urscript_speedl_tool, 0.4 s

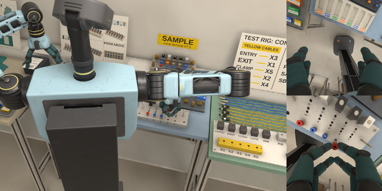R 166 908 921, -1 100 1, 96 0 29, 9, tips 18 -11 131, 19 14 131, -19 6 129, -19 -7 129. L -400 651 941, 0 100 0, 99 0 11, 112, tips 19 66 131, 19 -66 131, -19 -66 131, -19 66 131. Base. Camera 992, 3 66 75, 100 -4 0

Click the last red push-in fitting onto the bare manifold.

speedl(in_tool([0.001, 0.003, 0.050, 0.00, 0.00, 0.00]), a=5) # right
rq_move(255) # right
set_thumb([0.000, 0.000, 0.000]) # right
set_index([0.000, 0.000, 0.000]) # right
set_middle([0.000, 0.000, 0.000]) # right
set_ring([0.000, 0.000, 0.000]) # right
speedl(in_tool([0.002, 0.001, 0.000, 0.00, 0.00, 0.00]), a=5) # left
rq_move(0) # left
set_thumb([0.000, 0.000, 0.000]) # left
set_index([0.000, 0.000, 0.000]) # left
set_middle([0.000, 0.000, 0.000]) # left
set_ring([0.000, 0.000, 0.000]) # left
set_base([0.000, 0.000, 0.000])
